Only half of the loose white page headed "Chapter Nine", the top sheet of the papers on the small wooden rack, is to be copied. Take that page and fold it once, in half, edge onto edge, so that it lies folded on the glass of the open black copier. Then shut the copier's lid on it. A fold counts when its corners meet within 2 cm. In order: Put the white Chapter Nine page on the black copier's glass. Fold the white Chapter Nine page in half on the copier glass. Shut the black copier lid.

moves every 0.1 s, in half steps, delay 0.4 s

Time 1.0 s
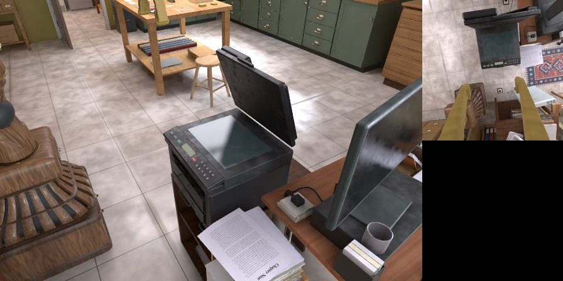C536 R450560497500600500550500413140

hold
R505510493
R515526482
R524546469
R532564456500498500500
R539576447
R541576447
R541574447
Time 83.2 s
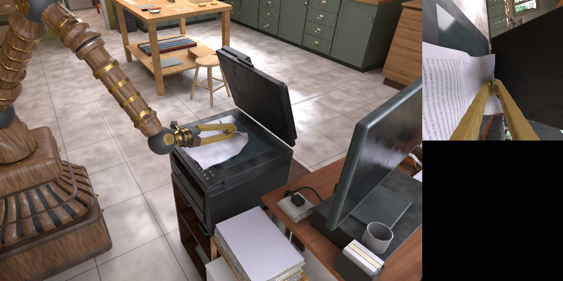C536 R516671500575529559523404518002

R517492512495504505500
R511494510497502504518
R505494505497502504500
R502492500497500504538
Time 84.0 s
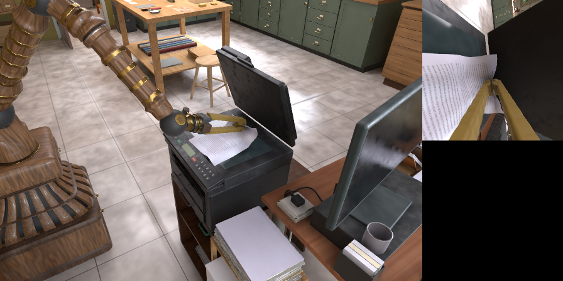C536 R525668507576538553531407522002

R487468492495502507540
R481464487495504507540
R470460482495504509540
R458456478495504509540
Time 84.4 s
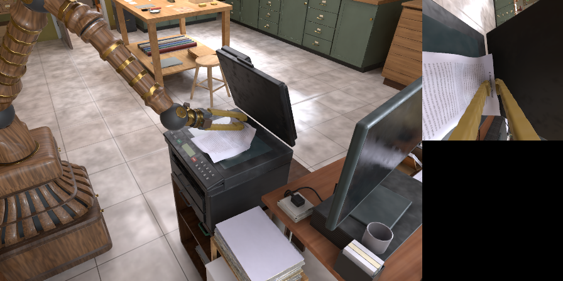C536 R525664507575541552534409524019

R449456471493506509540
R442456468493504507540
R438460466495504507540
R440468468495504509540
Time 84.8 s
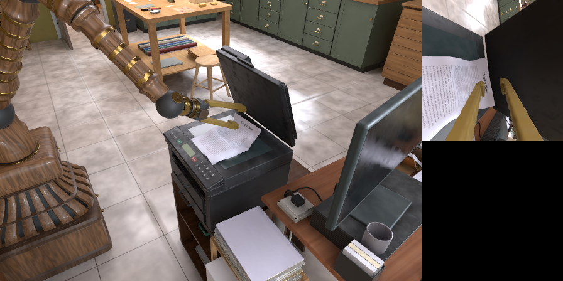C536 R521657504573547549540412526055

R453478474495502509540
R468486482497500506540
R483492492
hold
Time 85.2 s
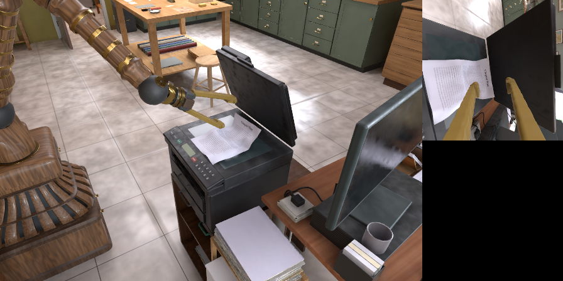C536 R508647497573553544545415528091

R500502500500500502500
hold
hold
R500498500481486489500
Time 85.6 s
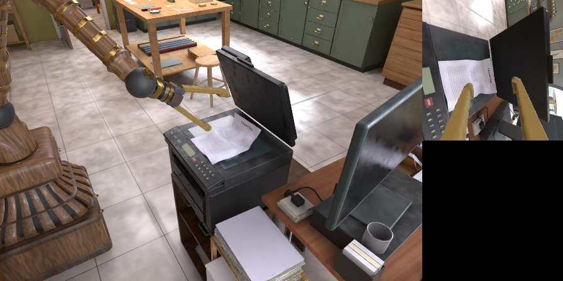C536 R500644493571557542548418529127

R500498500462470479500
R500500502451460471500
R500500502444454466500
R500500500442452464500
